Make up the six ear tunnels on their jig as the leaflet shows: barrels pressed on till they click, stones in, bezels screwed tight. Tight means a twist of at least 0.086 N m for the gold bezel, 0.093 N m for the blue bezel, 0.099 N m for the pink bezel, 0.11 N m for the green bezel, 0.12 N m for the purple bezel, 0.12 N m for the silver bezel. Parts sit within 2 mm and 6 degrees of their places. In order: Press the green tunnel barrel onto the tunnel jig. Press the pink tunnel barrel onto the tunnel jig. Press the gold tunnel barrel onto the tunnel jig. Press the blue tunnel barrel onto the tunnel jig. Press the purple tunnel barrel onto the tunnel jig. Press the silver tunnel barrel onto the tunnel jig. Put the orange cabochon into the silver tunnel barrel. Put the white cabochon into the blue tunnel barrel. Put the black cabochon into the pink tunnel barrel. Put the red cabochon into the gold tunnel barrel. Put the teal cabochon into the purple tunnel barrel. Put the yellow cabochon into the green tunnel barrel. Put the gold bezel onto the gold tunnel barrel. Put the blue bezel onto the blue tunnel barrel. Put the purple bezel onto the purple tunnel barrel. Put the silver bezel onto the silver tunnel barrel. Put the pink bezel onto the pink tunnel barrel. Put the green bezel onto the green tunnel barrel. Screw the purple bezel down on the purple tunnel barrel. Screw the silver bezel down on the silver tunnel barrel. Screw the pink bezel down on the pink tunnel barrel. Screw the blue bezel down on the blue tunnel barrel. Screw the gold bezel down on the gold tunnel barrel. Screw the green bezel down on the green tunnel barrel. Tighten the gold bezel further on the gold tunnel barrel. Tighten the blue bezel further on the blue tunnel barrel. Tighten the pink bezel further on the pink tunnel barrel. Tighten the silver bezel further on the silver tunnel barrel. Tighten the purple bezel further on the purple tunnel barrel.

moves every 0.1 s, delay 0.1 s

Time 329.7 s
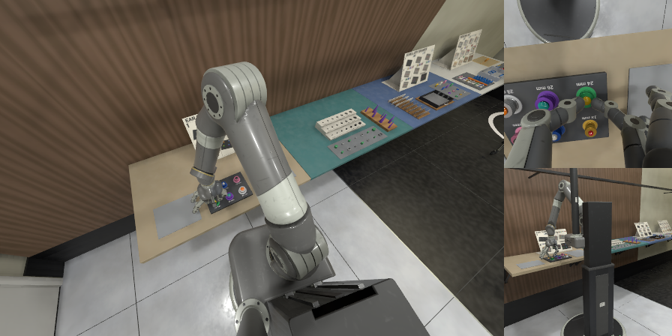C555 R450703340497600499405497469011t500482672i530611668m500516675r470612667e491545323

R502498499t500483505i500510492m500513503
R502497500t500484504i500506495m500504500r500505496
R500494501t500496501m500499499
R498492504500497500500t500507499i500500501m500491498r500505496
R494491511500494500500t500505499i500501499m500496500r500504496
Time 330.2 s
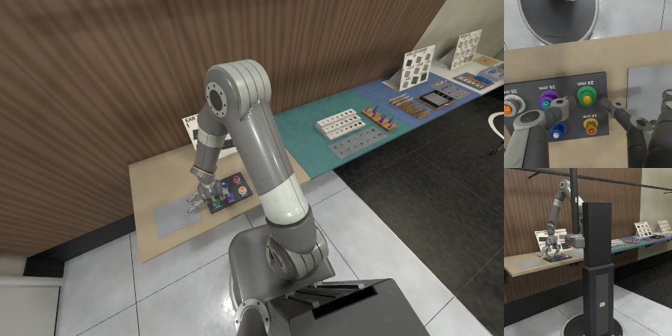C555 R451701340496600499405496469039t500466677i530624657m500529678r470622660e493544322

R488494524499488500500t500507498i500499501m500493498r500502498
R483499533499482500500t500513496i500496503m500483494r500497502
R483505534500481500500t500503499i500502498m500496499r500500499
R486509529500484500500t500506498i500499500m500492498r500495504
R491512517500491501500t500495502i500505496m500511504r500503498
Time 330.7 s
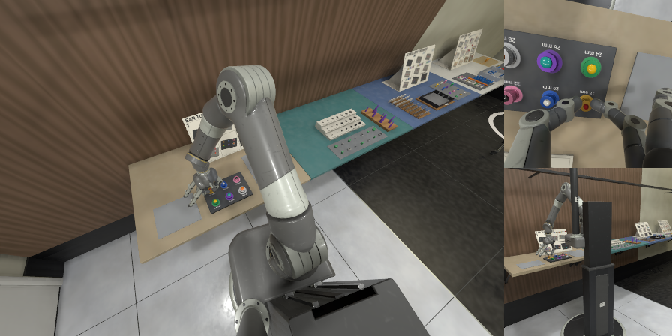C555 R443700354497600497417496444015t500477674i530619662m500515675r470622659e496549331

R497513507501497501500t500500502i500506495m500502503r500503498
R499507501501499500500t500501502m500501503
R500502499t500499501m500502501
Rt500504498i500500499m500493497r500499500
Rt500505498i500497503m500492497r500498501
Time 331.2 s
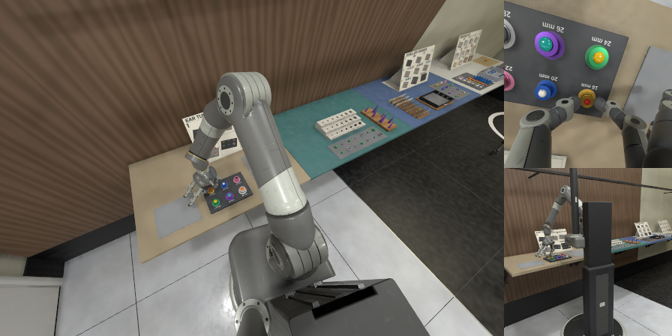C555 R441704357497600497421496439023t500475676i530624657m500521678r470623659e495554335

Rt500508497i500495505m500488496r500498502
Rt500508498i500493506m500488496r500499501
Rt500509498i500495504m500487496
Rr500499500
Rr500499501
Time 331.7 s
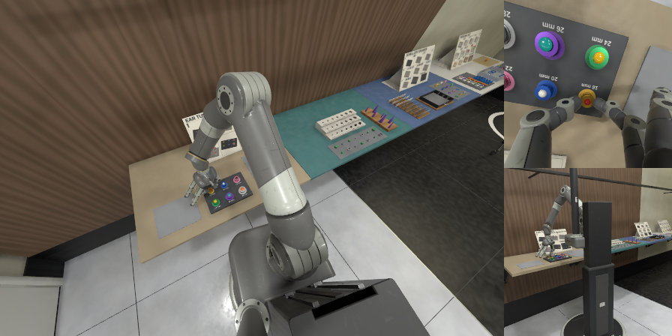C555 R441704357497600497421496439019t500477675i530614666m500519677r470618663e495554335

hold
Rt500507498i500503497m500490497r500497502
R500502500500501500500t500504498i500504497m500494498r500500499
R500502500500502500500i500505496
hold
